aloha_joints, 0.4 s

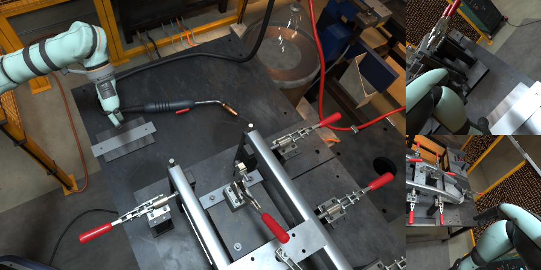R joints 163 36 -88 72 -105 117 -149, 401 61 529, 0 0 -100, 100 0 0, 81, tips 13 -10 103, 18 89 104, 3 89 105. L joints -23 64 55 88 143 -114 -32, 284 604 117, 5 2 -100, -69 72 -2, 32, tips 13 -8 92, 13 -70 92, 6 -36 62. Torso joints 180. Camera 598 265 790, -11 47 -88, 95 30 4
[-0.394, 1.122, 0.960, 1.542, 2.490, -1.981, -0.555, 0.40, 0.013, -0.008, 0.092, 0.013, -0.070, 0.092, 0.006, -0.036, 0.062, 2.841, 0.626, -1.543, 1.253, -1.833, 2.050, -2.609, 1.00, 0.013, -0.010, 0.103, 0.018, 0.089, 0.104, 0.003, 0.089, 0.105, 0.180]

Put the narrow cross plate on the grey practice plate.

done
